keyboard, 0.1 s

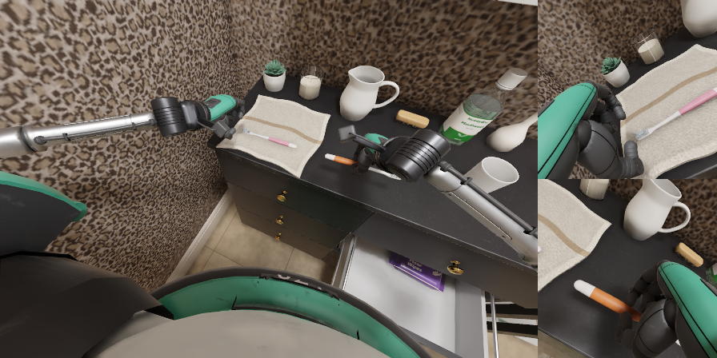R 212 433 307, -15 99 8, 36 -2 93, 2, tips 18 34 107, 19 56 108, 6 44 68, -10 42 60, -21 40 55. L -95 421 441, 24 94 25, -41 33 -85, 18, tips 17 -24 106, 17 -70 107, 7 -43 74, -10 -40 66, -22 -40 59. Base. Head 14 55. Camera 1352, -1 85 52, 100 1 0

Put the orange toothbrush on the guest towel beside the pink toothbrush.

R> a10 w6 x2 L> a10 s1 i2 l2
